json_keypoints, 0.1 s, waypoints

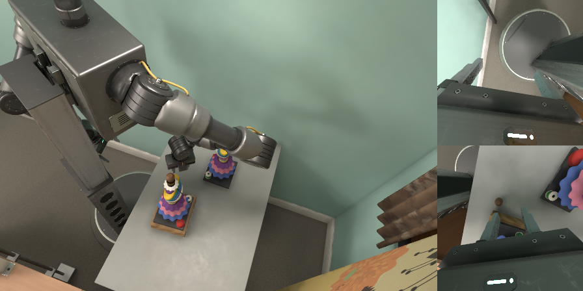R 176 -236 889, 3 9 -100, 91 -42 -1, 46. L 45 164 670, 30 -21 -93, -86 -48 -16, 110. Base. Camera -161 -681 1967, 42 33 -84, 72 -69 9
{"right": {"points": [171.9, -247.0, 1008.1, 145.8, -222.7, 888.9, 205.8, -250.3, 888.4]}, "left": {"points": [9.1, 189.6, 781.4, -11.6, 132.8, 659.0, 100.7, 194.8, 680.3]}, "base": [0.0, 0.0, 0.000]}

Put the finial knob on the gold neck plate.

{"right": {"points": [141.9, -218.2, 945.6, 116.3, -197.3, 825.6, 168.1, -238.3, 825.6]}, "left": {"points": [8.4, 190.6, 781.1, -11.8, 132.9, 659.0, 100.4, 195.1, 680.3]}, "base": [-0.1, 0.0, 0.000]}
